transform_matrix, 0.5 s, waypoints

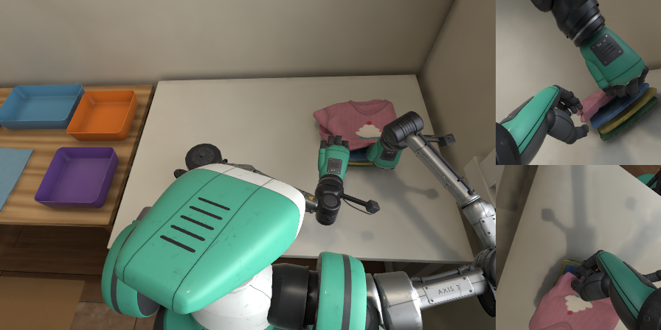R 583 -334 875, 81 -6 -58, -58 5 -82, 1, tips 18 42 123, 20 59 126, 4 57 125, -13 51 121, -28 53 109. L 531 -199 882, 69 -2 -73, -73 5 -69, 32, tips 15 -24 124, 21 -70 125, 4 -70 126, -12 -70 121, -27 -72 110. Base. Camera -11 -117 1642, 52 18 -84, 20 -98 -9
right matrix: -0.077 -0.577 0.813 0.583 -0.997 0.048 -0.061 -0.334 -0.004 -0.815 -0.579 0.875; gripper: 0.001; thumb: 0.018 0.042 0.123; index: 0.020 0.059 0.126; middle: 0.004 0.057 0.125; ring: -0.013 0.051 0.121; little: -0.028 0.053 0.109
left matrix: -0.047 -0.725 0.687 0.531 -0.999 0.047 -0.019 -0.199 -0.019 -0.687 -0.726 0.882; gripper: 0.032; thumb: 0.015 -0.024 0.124; index: 0.021 -0.070 0.125; middle: 0.004 -0.070 0.126; ring: -0.012 -0.070 0.121; little: -0.027 -0.072 0.110
base: 0.000 0.000 0.000

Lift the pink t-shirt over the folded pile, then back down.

right matrix: -0.078 -0.578 0.813 0.583 -0.997 0.048 -0.061 -0.334 -0.004 -0.815 -0.580 0.875; gripper: 0.000; thumb: 0.019 0.066 0.111; index: 0.020 0.040 0.119; middle: 0.005 0.049 0.121
left matrix: -0.311 -0.757 0.575 0.527 -0.947 0.300 -0.118 -0.159 -0.083 -0.581 -0.810 0.910; ring: -0.012 -0.071 0.121; little: -0.028 -0.072 0.109
